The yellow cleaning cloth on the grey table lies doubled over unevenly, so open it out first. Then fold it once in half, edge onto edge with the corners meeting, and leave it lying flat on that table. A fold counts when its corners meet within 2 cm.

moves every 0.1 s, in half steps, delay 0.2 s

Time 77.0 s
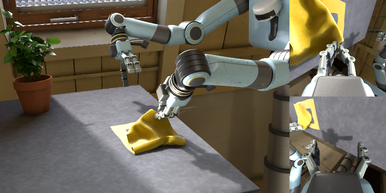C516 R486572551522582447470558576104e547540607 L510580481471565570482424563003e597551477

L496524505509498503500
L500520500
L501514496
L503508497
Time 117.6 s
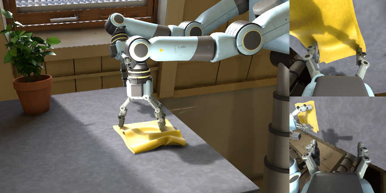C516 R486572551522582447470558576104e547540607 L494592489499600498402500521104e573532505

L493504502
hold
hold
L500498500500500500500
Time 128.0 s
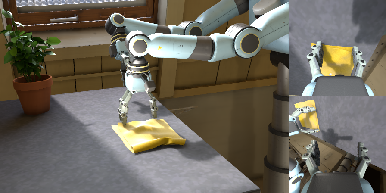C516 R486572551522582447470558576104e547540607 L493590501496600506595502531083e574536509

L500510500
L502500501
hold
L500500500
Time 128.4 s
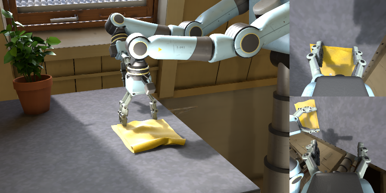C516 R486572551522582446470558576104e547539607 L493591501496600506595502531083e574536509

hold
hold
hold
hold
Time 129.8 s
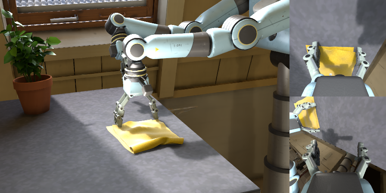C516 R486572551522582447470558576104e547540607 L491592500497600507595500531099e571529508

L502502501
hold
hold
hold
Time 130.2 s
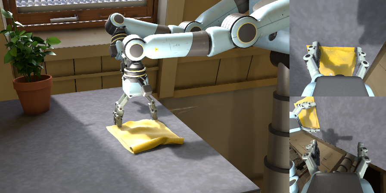C516 R486572551522582447470558576104e547540607 L491592500497600507595501531098e571528508

L502490501
L504482501501500498490
L505476504500500500490
L506476506498500499472
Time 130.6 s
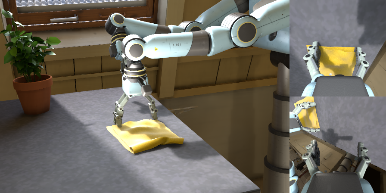C516 R486572551522582447470558576104e547540607 L491591500497600507595500531098e571528508

L508482507494500500500
L508490507489498503475
L509500505
L507504504
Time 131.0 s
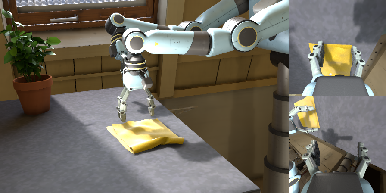C516 R486572551522582447470558576104e547539607 L492587501497600504595502531065e573535511

L505508504
L501510503
L500506500
hold
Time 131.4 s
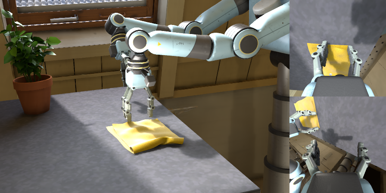C516 R486572551522582447470558576104e547539607 L493588502496600502595503532059e574537512

hold
hold
L502502501
L501506503
L499510502498500499500
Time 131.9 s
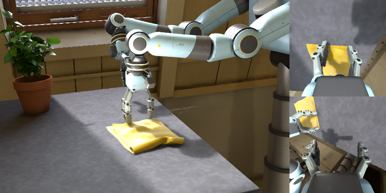C516 R486572551522582447470558576104e547540607 L493589502496600502595503532059e574537511

L500510500
L500510500
L502498501
hold
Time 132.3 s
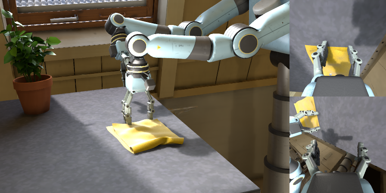C516 R486572551522582447470558576104e547539607 L493591502497600501595503532059e574536512

L500500500
L500500500
hold
hold
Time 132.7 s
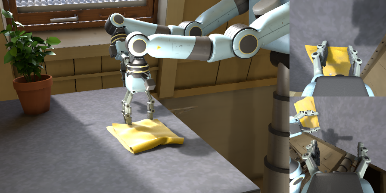C516 R486572551522582447470558576104e547539607 L493591502497600501595503532059e574536512

hold
L502502501
L502504501
L500504500
L500506500500500500504
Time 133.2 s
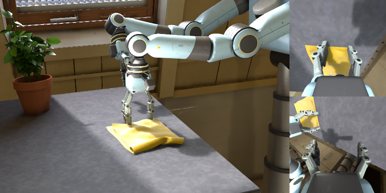C516 R486572551522582447470558576104e547539607 L493591502497600501595503532059e574536512

hold
L498504499499500502508
L496504499
L496504499500500500500
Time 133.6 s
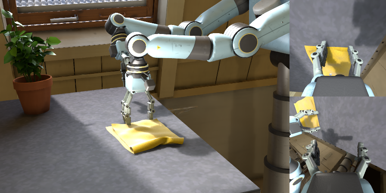C516 R486572551522582447470558576104e547540607 L493591502496600501595503532067e574536512

hold
L498506499
hold
hold
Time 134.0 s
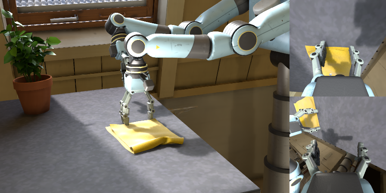C516 R486572551522582447470558576104e547540607 L492591502497600501595503532068e573534511

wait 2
L500504500500500500504
L498504499500502500500
L496506499499502502508
L496504499499502502500
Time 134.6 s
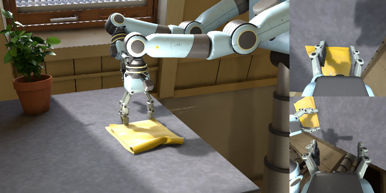C516 R486572551522582447470558576104e547540607 L492591502497600501595502532072e573533511

L498504499500504500500
L496504499
hold
hold
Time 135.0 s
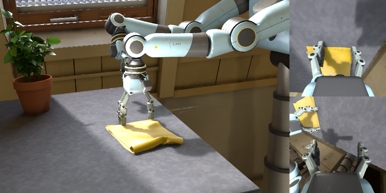C516 R486572551522582447470558576104e547540607 L491591502497600501595502530077e572531511

hold
L500494500
L499488502
L500478500
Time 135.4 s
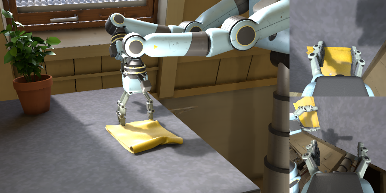C516 R486572551522582447470558576104e547540607 L491591501497600501595502530077e572531511

L503470499
L504470493
L504476489
L503486491
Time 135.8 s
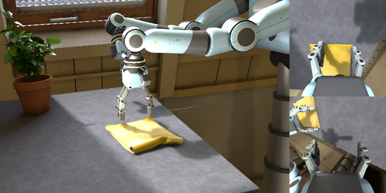C516 R486572551522582447470558576104e547539607 L491586501497600501595503530077e572532511

hold
hold
hold
L508498482500502500500
L517496461
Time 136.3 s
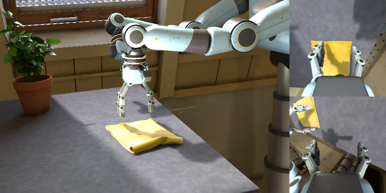C516 R486572551522582447470558576104e547540607 L491584500497600501595503530077e572532510

L526494441501504498500
L530494430501506498500
L533494420501506498500
L536494417499506496500
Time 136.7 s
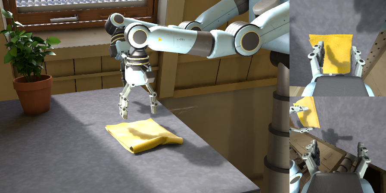C516 R486572551522582446470558576104e547540607 L495583490497600501596502527077e575535504

L537496413499506496500
L535496415501506498500
L533500414
L530506417
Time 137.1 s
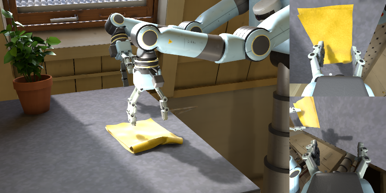C516 R486572551522582446470558576104e547540607 L502582473499600501597500523077e578537493

L523520438
L512530464
L504530487
L501520496
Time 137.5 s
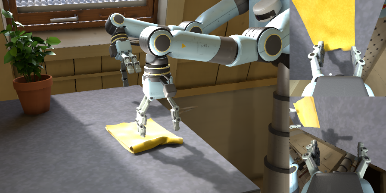C516 R486572550522582447470558576104e547540607 L507585458500600502598500522077e581536486

L502510501
hold
hold
hold
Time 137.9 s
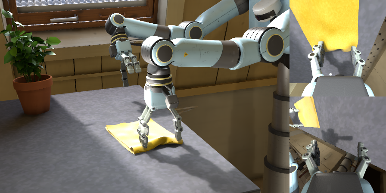C516 R486572551522582447470558576104e547540607 L507589456500600502598500522077e581536486

L500502500
L500506500
L502510501
L502510501
L502510501
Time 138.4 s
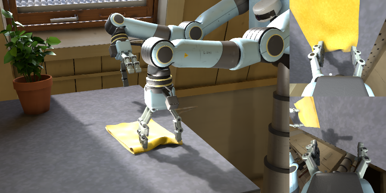C516 R486572551522582447470558576104e547539607 L507590456500600502598500522077e581536486

L502498501
L500498500
hold
hold
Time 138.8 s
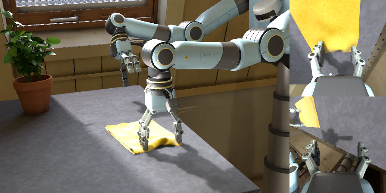C516 R486572551522582447470558576104e547540607 L508591457500600502598500522077e581537486

L502500501
hold
hold
L500502500
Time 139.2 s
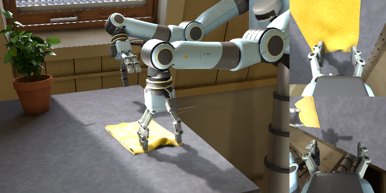C516 R486572551522582447470558576104e547540607 L507591456500600502598500522077e581537486

L500504500
hold
L502506501500500500505
hold
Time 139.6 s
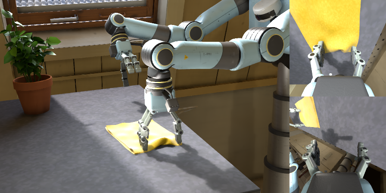C516 R486572551522582447470558576104e547539607 L507591456500600502598500522077e581536486

L499506502
L499506502
L500506500500500500505
L500508500
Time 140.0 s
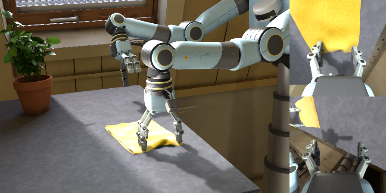C516 R486572551522582447470558576104e547540607 L507592456500600502598500522082e581536486

L498508499500500500505
hold
L498506499
L498508499
